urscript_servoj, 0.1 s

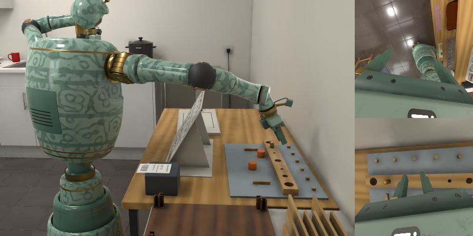R joints 65 91 -80 75 93 -54 -123, 401 -737 109, 31 -34 -89, -76 -64 -2, 31. L joints 147 60 -116 115 159 -120 91, 393 294 369, 0 0 -100, 0 -100 0, 110. Torso joints 323. Base. Camera -954 -1172 609, 79 54 -28, 56 -83 -2
servoj([1.1360, 1.5934, -1.3893, 1.3003, 1.6178, -0.9377, -2.1548]) # right
rq_move(182) # right
servoj([2.5597, 1.0510, -2.0186, 1.9989, 2.7747, -2.0869, 1.5950]) # left
rq_move(0) # left
set_torso([0.323])
set_base([0.000, 0.000, 0.0000])

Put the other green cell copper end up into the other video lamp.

servoj([1.1368, 1.5902, -1.3883, 1.2980, 1.6166, -0.9410, -2.1530]) # right
servoj([2.5561, 1.0499, -2.0186, 1.9945, 2.7728, -2.0862, 1.5914]) # left
set_base([0.005, 0.003, -0.0057])
